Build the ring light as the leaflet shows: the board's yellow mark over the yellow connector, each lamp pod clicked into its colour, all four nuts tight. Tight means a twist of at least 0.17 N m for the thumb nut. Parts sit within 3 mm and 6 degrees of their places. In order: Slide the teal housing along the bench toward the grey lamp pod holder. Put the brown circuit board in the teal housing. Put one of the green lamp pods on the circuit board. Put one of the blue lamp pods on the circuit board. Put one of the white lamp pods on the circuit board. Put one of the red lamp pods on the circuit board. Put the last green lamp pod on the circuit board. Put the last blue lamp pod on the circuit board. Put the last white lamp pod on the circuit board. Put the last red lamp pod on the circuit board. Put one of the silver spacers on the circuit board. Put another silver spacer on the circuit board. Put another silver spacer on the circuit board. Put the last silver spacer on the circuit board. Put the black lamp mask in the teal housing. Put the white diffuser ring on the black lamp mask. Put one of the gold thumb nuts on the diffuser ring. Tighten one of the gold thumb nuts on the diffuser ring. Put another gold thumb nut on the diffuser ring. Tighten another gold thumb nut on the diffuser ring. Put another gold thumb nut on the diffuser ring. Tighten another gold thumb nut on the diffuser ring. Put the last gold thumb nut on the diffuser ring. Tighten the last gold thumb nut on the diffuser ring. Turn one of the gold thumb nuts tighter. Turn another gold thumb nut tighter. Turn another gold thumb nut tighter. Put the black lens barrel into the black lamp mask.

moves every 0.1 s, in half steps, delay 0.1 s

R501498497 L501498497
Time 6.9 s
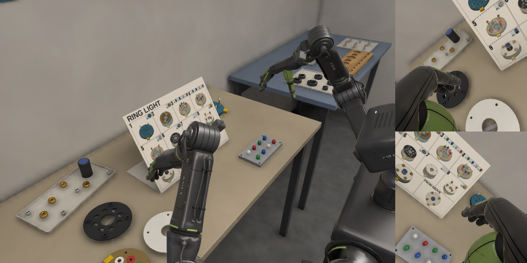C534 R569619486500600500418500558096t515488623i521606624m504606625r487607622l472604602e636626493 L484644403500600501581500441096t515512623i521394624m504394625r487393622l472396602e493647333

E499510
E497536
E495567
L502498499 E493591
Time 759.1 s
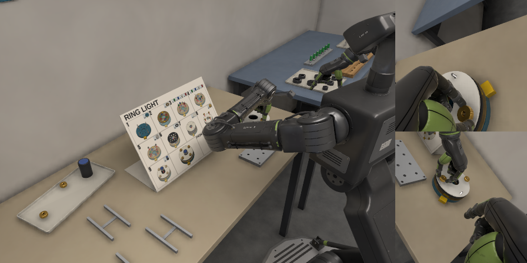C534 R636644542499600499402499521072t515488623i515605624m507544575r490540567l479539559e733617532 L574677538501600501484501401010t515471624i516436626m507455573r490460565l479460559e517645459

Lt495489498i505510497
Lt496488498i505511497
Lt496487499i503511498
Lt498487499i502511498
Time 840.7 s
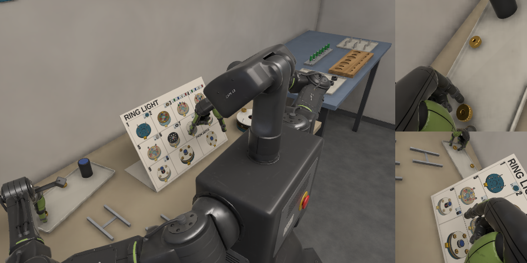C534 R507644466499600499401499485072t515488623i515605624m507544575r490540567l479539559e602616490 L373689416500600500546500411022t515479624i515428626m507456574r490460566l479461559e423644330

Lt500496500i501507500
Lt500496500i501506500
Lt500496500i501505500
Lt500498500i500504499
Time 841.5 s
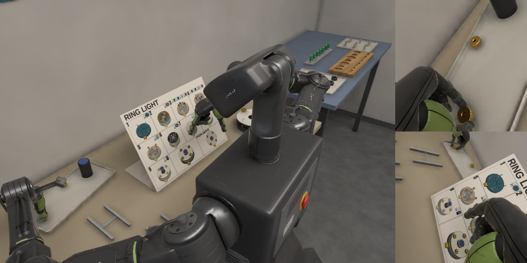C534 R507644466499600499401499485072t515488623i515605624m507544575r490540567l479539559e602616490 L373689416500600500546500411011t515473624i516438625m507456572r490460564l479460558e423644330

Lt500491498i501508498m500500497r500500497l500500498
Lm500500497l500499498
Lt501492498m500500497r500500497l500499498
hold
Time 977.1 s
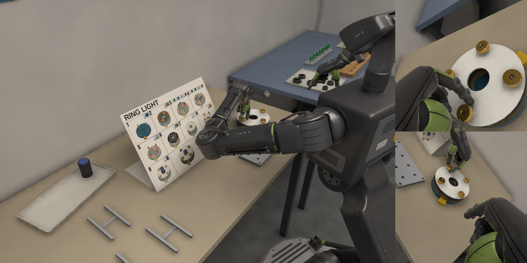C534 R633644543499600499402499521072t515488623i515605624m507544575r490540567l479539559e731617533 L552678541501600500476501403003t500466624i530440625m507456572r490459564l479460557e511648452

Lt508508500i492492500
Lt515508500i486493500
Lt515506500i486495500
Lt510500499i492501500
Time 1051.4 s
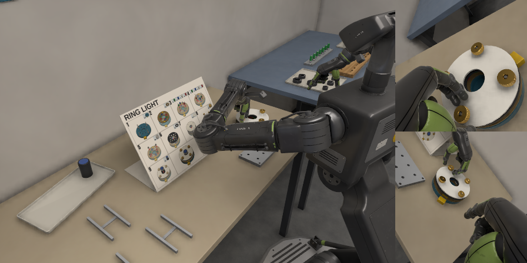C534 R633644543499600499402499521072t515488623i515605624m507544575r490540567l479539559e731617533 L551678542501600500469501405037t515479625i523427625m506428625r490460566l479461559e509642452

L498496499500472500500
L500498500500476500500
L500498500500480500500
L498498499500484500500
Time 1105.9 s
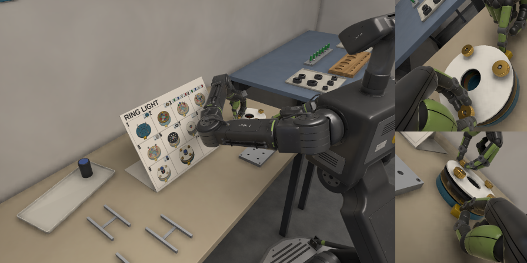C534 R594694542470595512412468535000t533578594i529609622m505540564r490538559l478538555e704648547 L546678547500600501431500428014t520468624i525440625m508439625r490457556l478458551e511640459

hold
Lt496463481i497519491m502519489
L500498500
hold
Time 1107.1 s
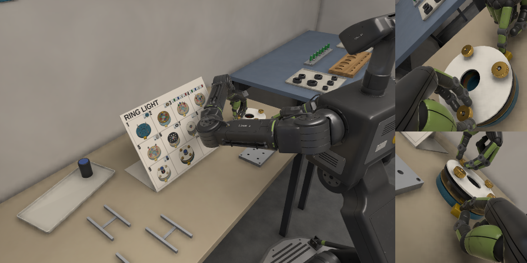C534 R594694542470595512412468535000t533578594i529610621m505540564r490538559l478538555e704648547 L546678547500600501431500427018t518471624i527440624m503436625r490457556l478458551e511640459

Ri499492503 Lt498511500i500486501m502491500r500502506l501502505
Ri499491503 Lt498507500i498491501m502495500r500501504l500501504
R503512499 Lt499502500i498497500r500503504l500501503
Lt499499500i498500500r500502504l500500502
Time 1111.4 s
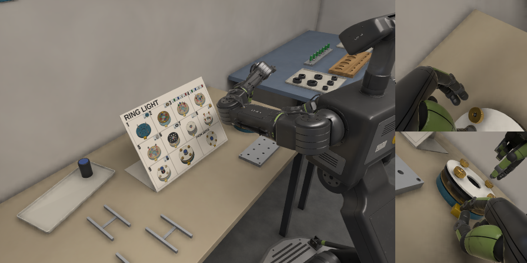C534 R594694542470595512412468535000t533578594i529610621m505540564r490538559l478538555e704648547 L553672568500600501567501426037t515479624i524427625m507427625r490460566l479460559e529634482

L502514501500500500500
L501514498
L499514497
L498514499
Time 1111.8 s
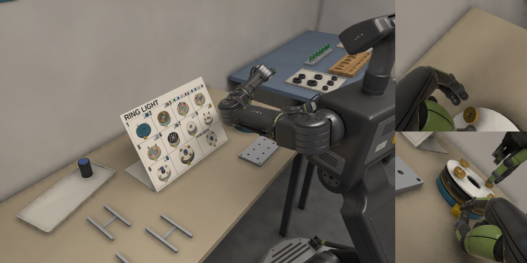C534 R594694542470595512412468535000t533578594i529610621m505540564r490538559l478538555e704648547 L554675568500600501567501426037t515479624i524427625m507427625r490460566l479460559e530635483

L498514499
R501512498 L499508497
L499502497
hold
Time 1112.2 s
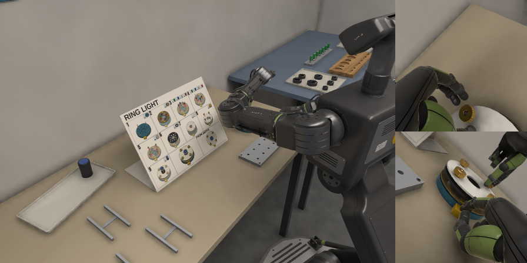C534 R594694542470595512412468535000t533578594i528610621m505540564r490538559l478538555e704648547 L554678568500600501567501426037t515479624i524427625m507427625r490460566l479460559e530637483

hold
Ri499490504 L501498498
hold
L503498499
Ri499491503
Ri499490503
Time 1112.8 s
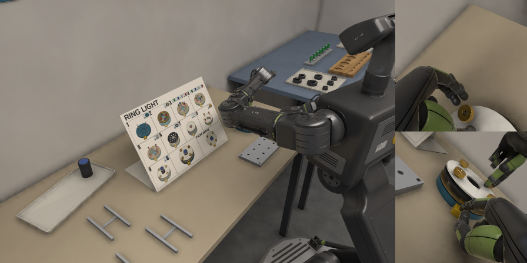C534 R594694543470595512412467535000t533578594i529610622m505540564r490538559l478538555e704648547 L554678568500600501567501426037t515479624i524427625m507427625r490460566l479460559e531637483

hold
Ri499492502
hold
Ri499491502 Lt500495500i500504500m500505500
hold
Li500504500m500505500
Ri498490503 Lt500496500i500504500m500505500
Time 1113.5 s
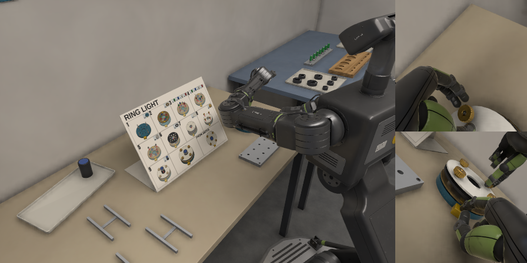C534 R594694543470595512412468535000t533578594i529610621m505540564r490538559l478538555e704648547 L554678568500600501567501426029t515475624i524431625m507431625r490460566l479460559e531637483

Ri498490504 Li500504500m500505500
Ri498489504 Lt500496500i500504500m500505500
Ri498490504 Lt500496500i500504500m500505500
Lt500499500i500504500m499500500
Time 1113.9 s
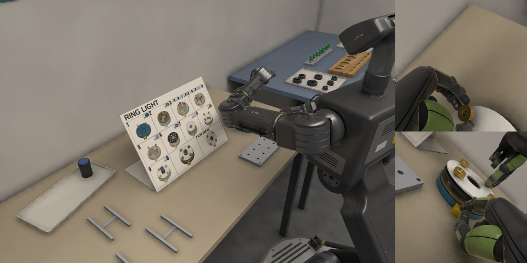C534 R594694542470595512412468535000t533578594i529610621m505540564r490538559l478538555e704648547 L554678568500600501567501426021t515472624i524436625m507436626r490460566l479460559e531637483

Ri499490503 Lt500501500i500505500
L501500498t500492498i499503499m500505498
Lt502476492i498509496m500513495r500500497l500500498
Lt502474491i498510496m500513495l501500497
Lt503473490i498512496m499514494r500500497
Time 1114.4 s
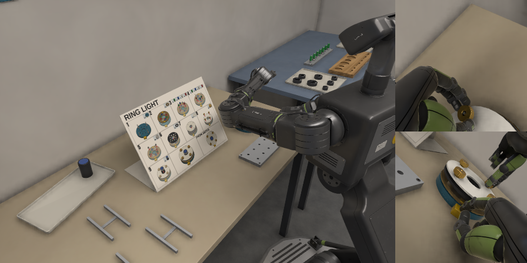C534 R593694543470595512412468535000t533578594i529610621m505540564r490538559l478538555e704648547 L554678568500600501567501426017t516470624i523438625m506438625r490460565l478460558e531637483

Lt502472489i498513496r500500497l501499498
Ri499491503 Lm499515493r500500497l500500498
Li498513495r500500497l500500498
L498498499500508500500r500500497l500500498
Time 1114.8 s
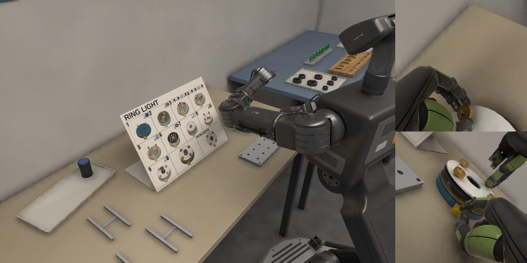C534 R594694543470595512412468535000t533578594i529610621m505540564r490538559l478538555e704648547 L554678568500600501567501426016t516469624i524438625m505438625r490460561l479460555e531637483

L498498499500514500500
L498498496500516500500m501514494r500499497l500499498
L499498497500516500500
L499498497500518500500t501469487i498514495m500516493l500499498
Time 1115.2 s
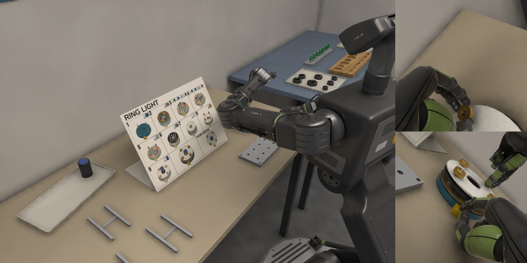C534 R594694543470595512412468535000t533578594i529610621m505540564r490538559l478538555e704648547 L554678568500600501560501420016t517469624i524438625m506438625r490459558l479459553e529637482

L499498497500518500500t501465484i498516494m499518491r499499499
L499498497500518500500t501462481i497518493m499520490l500499499
L498498499501516498500r500499499
L498498499501516498500r500498499
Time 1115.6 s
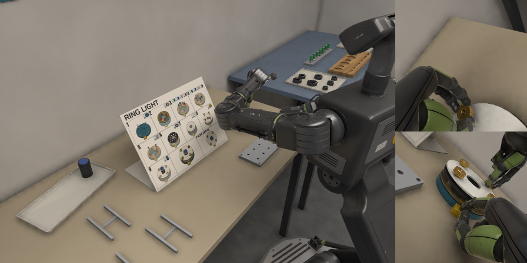C534 R594694543470595512412468535000t533578594i529610621m505540564r490538559l478538555e704648547 L555678568500600501548501412013t519467624i524439625m503439625r490458557l478458551e527637480

Ri498490503 L497498498500518500500t499464481i497518492
L498498499500518500500e491492492
L497498501500516500500
L497498501500516500500t497465482i498519492
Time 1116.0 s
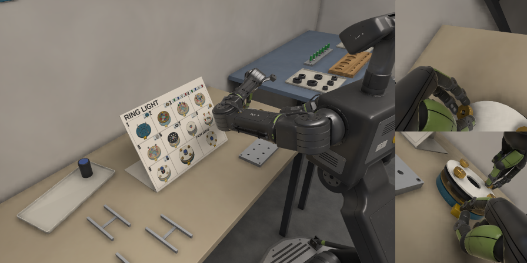C534 R594694542470595512412468535000t533578594i529610621m505540564r490538559l478538555e704648547 L555678568500600501537500407013t519467623i523438625m501441625r490457556l478458551e525637478

L498498499500518500500
L498498499500518500500
L497498501501516498500
L497498501501516498500t496465482m504518490
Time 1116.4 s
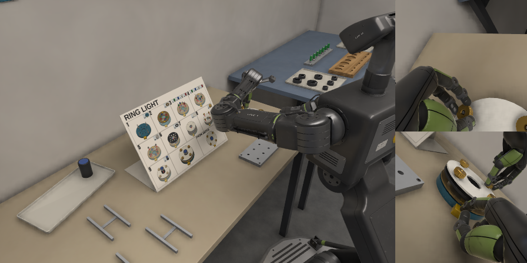C534 R593694542470595512412468535000t533578594i528610621m505540564r490538559l478538555e704648547 L555678568500600500524500403012t519467624i525439624m501441624r490457556l478458551e524637476

L497498501500518500500
Ri500491503 L498498499500518500500t495464482
L498498499500518500500
L498498499500518500500i496516493m500519490
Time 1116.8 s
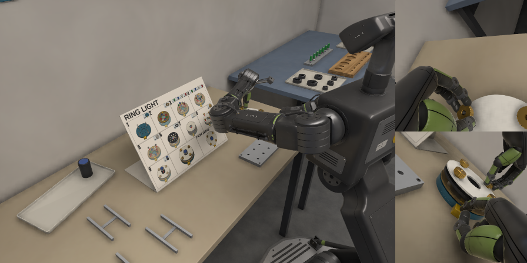C534 R593694542470595512412468535000t533578594i529610621m505540564r490538559l478538555e704648547 L555678568500600500512500401014t519468624i525440624m505439625r490457556l478458551e522637475

L498498499501518498500
Ri499491504 L498498499501518498500
L498498499500516500500t495463481
L498498499500512500500
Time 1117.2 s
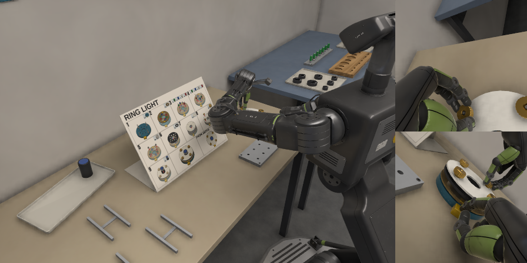C534 R594694542470595512412468535000t533578594i529610622m505540564r490538559l478538555e704648547 L555678568501600500499500400014t518468624i525440624m505439625r490457556l478458551e521637474

Ri499490503 L498498499500508500500
Ri499489503 L500498500500506500500
L500498500500506500500
Ri499491503 L500498500501508498500
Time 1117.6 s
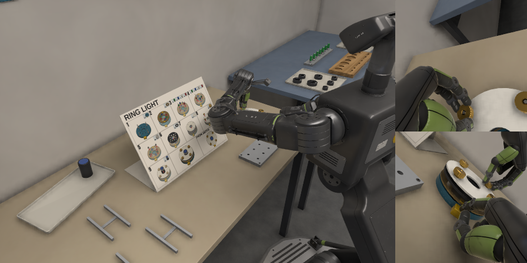C534 R594693542470595512412467535000t533578594i529610622m505540564r490538559l478538555e704647547 L555678568500600500493500400014t515468624i525440624m505439625r490457556l478458551e521637474

Ri499492502 L500498500501508498500
L500498500500506500500
L500498500500506500500
L500498500500506500500
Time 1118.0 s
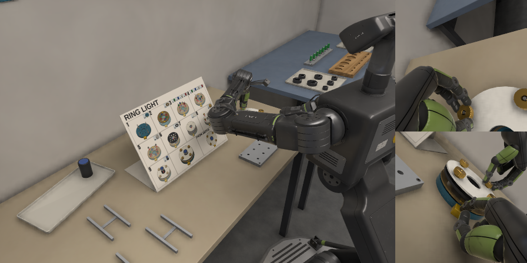C534 R594694542470595512412468535000t533578594i529610621m505540564r490538559l478538555e704648547 L555678568500600500488500401014t515468624i525440624m505439625r490457556l478458551e521637474

L500498500500506500500
L500498500500506500500
L500498500500508500500
L500498500501508498500
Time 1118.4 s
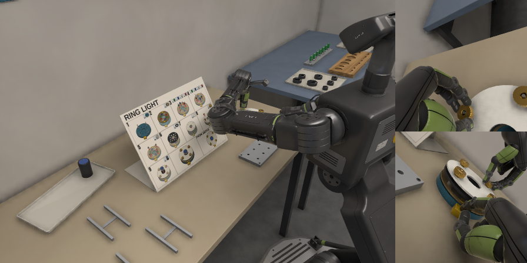C534 R594694542470595512412468535000t533578594i529610621m505540564r490538559l478538555e704648547 L555678568500600500484500401014t515468624i525440624m505439625r490457556l478458551e521637473

Ri499491503 L499498502501506498500
L499498502500506500500
L500498500500506500500
L500498500500506500500
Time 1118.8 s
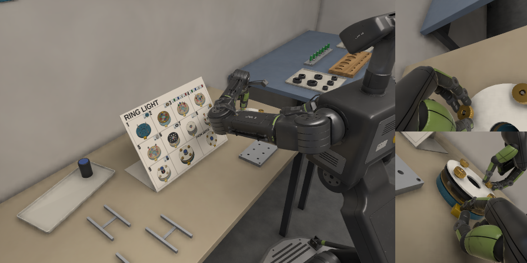C534 R594694542470595512412468535000t533578594i529610621m505540564r490538559l478538555e704648547 L555678568501600500480500402014t515468624i525440624m505439625r490457556l478458551e521638473

L499498502500508500500
L499498502500512500500i495517493
L500498500502516501500
L500498500502518501500
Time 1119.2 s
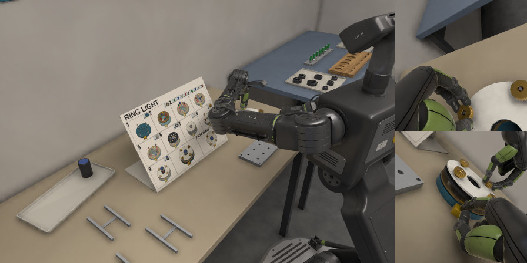C534 R594694542470595512412468535000t533578594i529610621m505540564r490538559l478538555e704648547 L555678567501600500473500404014t515468624i523439624m505439625r490457556l478458551e521638474

L499498502500518500500e499494504
Ri499490504 L499498502500518500500
L499498502500518500500
L499498502500518500500
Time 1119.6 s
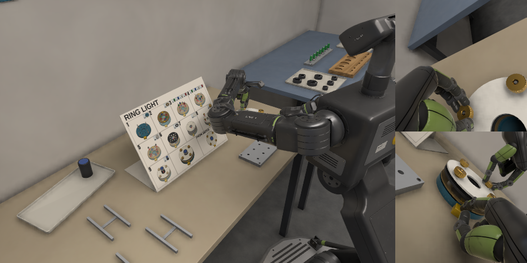C534 R594694542470595512412468535000t533578594i529611621m505540564r490538559l478538555e704648547 L555678567500600501461501408015t515468624i522439625m505440625r490457556l478458551e521637474

Ri499491503 L500498500501518498500
L500498500501514498500
L500498500500510500500
Ri500491503 L500498500500508500500
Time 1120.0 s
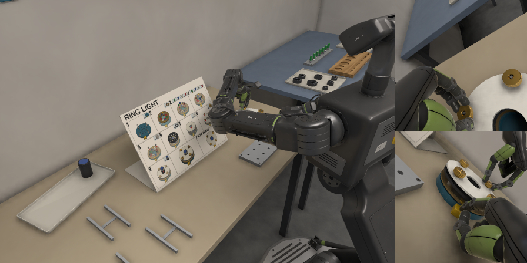C534 R594694542470595512412468535000t533578594i529610622m505540564r490538559l478538555e704648547 L555678567501600501452501412015t516468624i522438625m505440625r490457556l478458551e522638475

L500498500500506500500
Ri500491502 L500498500500506500500
Ri499492502 L500498500500508500500
Ri499491502 L500498500500508500500
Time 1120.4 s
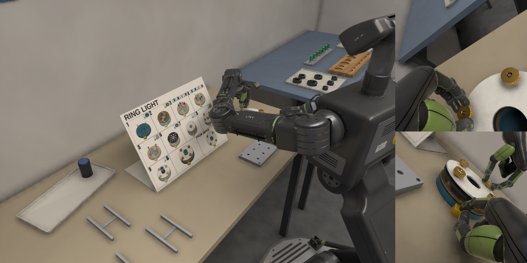C534 R594694543470595512412468535000t533578594i529610621m505540564r490538559l478538555e704648547 L555678567501600500448501415015t516468624i522438625m505440625r490457556l478458551e522638475

Ri499491503 L502498501500506500500
L502498501500506500500t496463481
Ri499490503 L502498501500508500500
L502498501500508500500
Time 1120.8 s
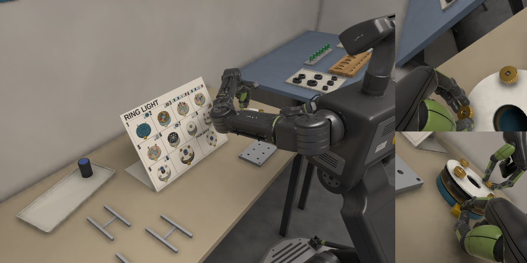C534 R594694542470595512412468535000t533578594i529610621m505540564r490538559l478538555e704648547 L555678567501600500445501417015t516469624i522438625m505440625r490457556l478458551e523638476

L502498501500508500500
Ri499490504 L502498501500512500500
Ri499489504 L502498501500516500500
Ri499490504 L502498501500518500500t495463481
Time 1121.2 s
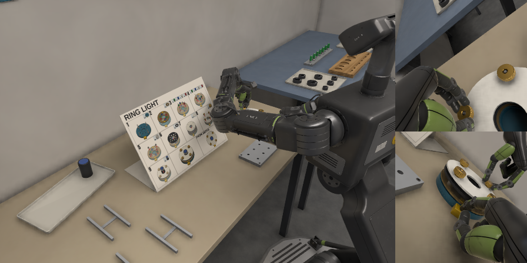C534 R593694542470595512412468535000t533578594i529610621m505540564r490538559l478538555e704648547 L554678567501600500439500421015t516469624i522438625m505440625r490457556l478458551e524638477

L503498499500518500500
L502498501500520500500
L502498501501518498500
L502498501501514498500
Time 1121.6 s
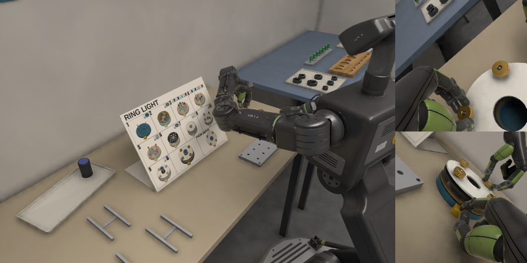C534 R594694542470595512412468535000t533578594i529610622m505540564r490538559l478538555e704648547 L554678567501600500429500429015t516469624i522438625m504440625r490457556l478458551e526637479

L502498501500510500500t494463481
L500498500500500500500
hold
Ri498490503
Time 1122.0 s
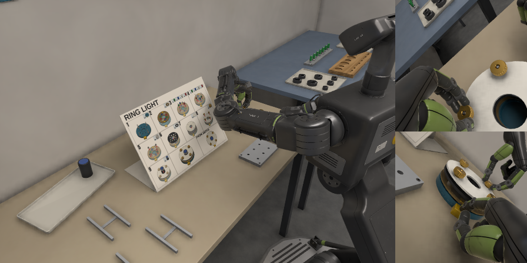C534 R594694542470595512412468535000t533578594i529610622m505540564r490538559l478538555e704648547 L554678567501600500427501431015t516469624i522438625m504440625r490457556l478458551e527638479

hold
hold
L498498499500500500500
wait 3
Ri499490503
Lt496479492i499511496m501510495
Lt499498500i500501500m500501500
Lt500502500i500498500m500498500
Lt500504500i499496500m499496500
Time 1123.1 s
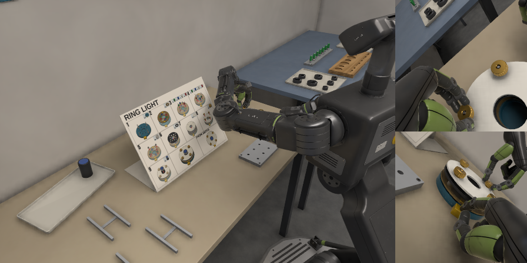C534 R594694542470595512412468535000t533578594i529610621m505540564r490538559l478538555e704648547 L554678567501600500428501431016t516469624i522437625m505440625r490457556l478458551e526638479

Lt499509499i500491500m500490500r500501502l500501501
Lt498510500i501488500m501488500r500502504l501502503
Ri499490503 Lt499506500i501494500m502492500r500503505l501502506
Li501499500r500501506l500500504
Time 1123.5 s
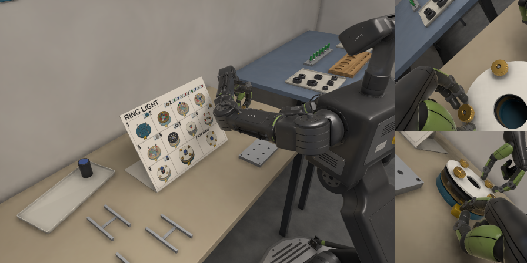C534 R593694543470595512412468535000t533578594i529610621m505540564r490538559l478538555e704648547 L554678567501600500428501431034t516478624i522428625m504430625r490458558l478459552e526638479

Lt500499500m501500500l500501502
Lr500499503l500500502
Lr500500502
Lr500500502l500500502
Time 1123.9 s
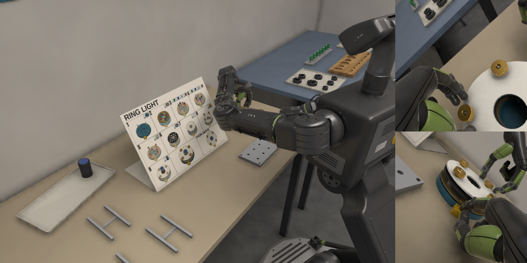C534 R594694543470595512412468535000t533578594i529610621m505540564r490538559l478538555e704648547 L554678567501600500428501431037t515479624i523427625m506427625r490459564l478460557e526638479

hold
Lr500501501
Ll501500501
L501496498
L501488498
L501478498500502500500
L501470498
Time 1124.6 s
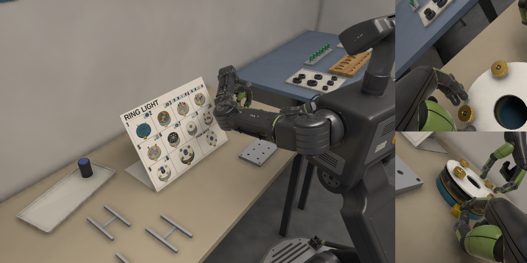C534 R594694543470595512412468535000t533578594i529610621m505540564r490538559l478538555e704648547 L554677567501600500428501431037t515479624i523427625m506427625r490460566l479460559e526637479

L502472497500498500500l500501500
Ri498489503 L506480494500490500500
L508488491500482500500
L513492492501474498500
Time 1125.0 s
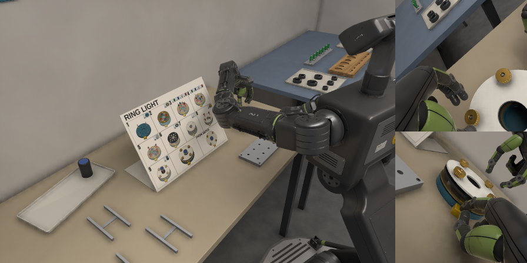C534 R594694543470595512412468535000t533578594i529610621m505540564r490538559l478538555e704648547 L555672567501600500429500429037t515479624i523427625m506427625r490460566l479461559e526635479

L515496491500470500500
L518498490500466500500
L518498490500464500500
L521498490500466500500
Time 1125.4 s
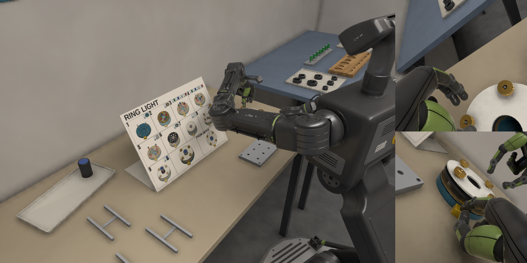C534 R593694542470595512412468535000t533578594i528610621m505540564r490538559l478538555e704648547 L559671565501600500447501415037t515479624i523427625m506427625r490460566l479461559e522635475

Ri499489504 L521498490500466500500e492490495
L521498490500464500500
L521498490500464500500
L521496490500464500500
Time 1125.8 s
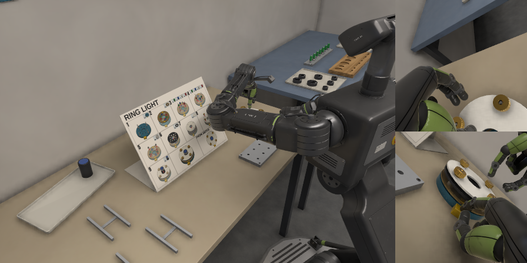C534 R594694542470595512412468535000t533578594i529610621m505540564r490538559l478538555e704649547 L563671564501600500471501404037t515479624i523427625m506427625r490460566l479461559e520634474

L519498489500466500500
L519498489500466500500
L519498489500464500500
L519498489500464500500
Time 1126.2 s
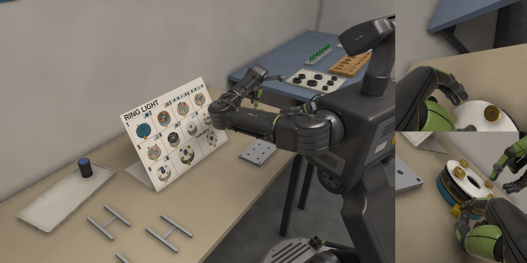C534 R594694542470595512412468535000t533578594i529610621m505540564r490538559l478538555e704648547 L568671562500600501498501400037t515479624i523427625m506427625r490460566l479461559e522634476

L519498489500466500500
L518500488500466500500
L517500489500470500500
L513502492498476499500
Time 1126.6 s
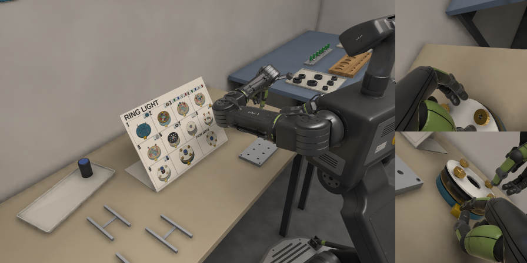C534 R594694543470595512412468535000t533578594i529610621m505540564r490538559l478538555e704648547 L572671560500600501525501403037t515479624i523427625m506427625r490460566l479461559e525634479

L509504494498484499500
L503506495500492500500
L502510497e503498502
L502514497500500500500
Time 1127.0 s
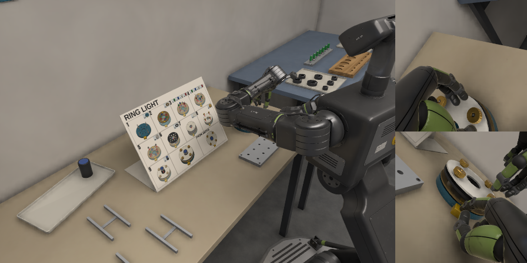C534 R594694543470595512412468535000t533578594i529610621m505540564r490538559l478538555e704648547 L574672559501600501537501407037t515479624i523427625m506427625r490460566l479461559e528635481

L499516497
L499516497
L499512497
L499512497
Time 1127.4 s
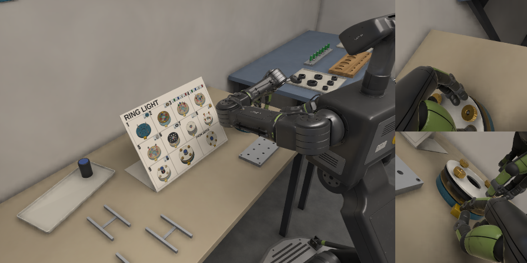C534 R594694543470595512412468535000t533578594i529610621m505540564r490538559l478538555e704648547 L574676559501600501537500407037t515479624i523427625m506427625r490460566l479461559e528636481

L499508497
hold
L498500499
Ri499489503
